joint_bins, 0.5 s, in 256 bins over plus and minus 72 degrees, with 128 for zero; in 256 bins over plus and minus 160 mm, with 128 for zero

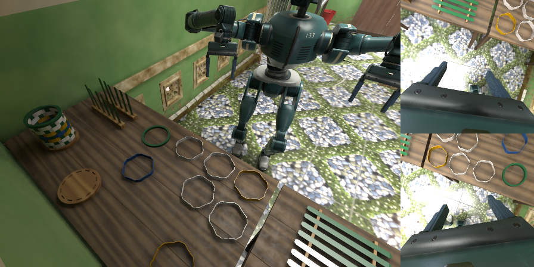R joints 110 60 -84 106 -86 90 32, 487 -269 319, 37 10 -92, 25 -97 0, 90. L joints 128 59 -107 106 -79 81 31, 487 269 319, 38 -10 -92, -25 -97 0, 90. Torso joints 350. Base. Camera 1186 -116 732, -64 -21 -74, -33 94 2

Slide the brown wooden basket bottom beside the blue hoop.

128 128 128 128 128 128 128 210 128 128 128 128 128 128 128 208 128 169 129 125
